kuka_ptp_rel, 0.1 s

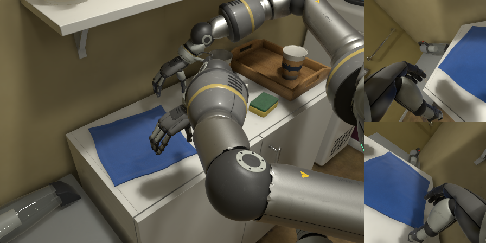R joints -18 113 32 100 104 -33 1, 680 -353 110, 5 3 -100, 92 38 6, 70, tips 13 -2 105, 18 81 106, 3 81 105, -10 82 102, -24 82 89. L joints 130 6 -95 96 68 -98 109, 640 -81 151, 0 0 -100, -93 -37 0, 70, tips 13 2 105, 18 -80 105, 3 -81 105, -10 -82 102, -24 -81 89. Torso joints 155. Camera 557 488 696, 8 -76 -64, -100 -10 -1

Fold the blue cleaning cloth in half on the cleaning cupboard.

R: PTP_REL {A1 -3.32, A2 2.33, A3 2.01, A4 -3.06, A5 3.07, A6 0.36, A7 -3.41}
L: PTP_REL {A1 -0.95, A2 -1.41, A3 -0.51, A4 -2.47, A5 -0.61, A6 0.34, A7 0.06}
L: GRIP(70.2)
